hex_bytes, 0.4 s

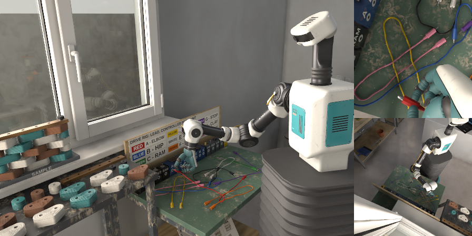R -28 662 1222, -68 64 -36, 52 76 38, 0, tips 16 36 105, 19 56 108, 6 45 63, -10 43 56, -22 42 51. Base. Camera 783, -1 30 95, 100 4 0

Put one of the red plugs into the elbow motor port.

8DD89BB3F8358116E5FFF800800800800800800800800800800800800800800800800800800
